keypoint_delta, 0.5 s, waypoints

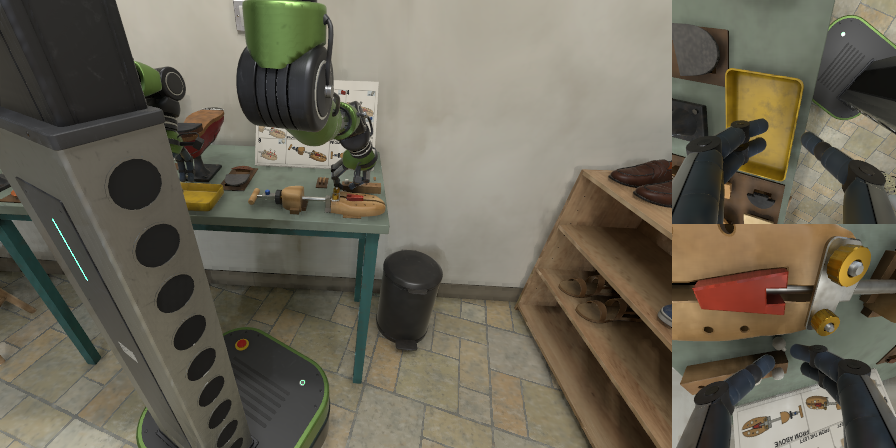R 39 423 842, -26 87 42, -96 -24 -10, 22, tips 0 -19 146, 12 15 145, -12 25 146. L -393 383 750, 1 98 17, 0 17 -98, 36, tips 0 27 145, 12 -25 146, -12 -26 146. Base. Camera 1265, 1 56 83, 100 -2 0

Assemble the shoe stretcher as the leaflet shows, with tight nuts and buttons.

R498510505504500500495498499i500503502m500501500 L500500500t500500500i500500500m500500500 B500500500
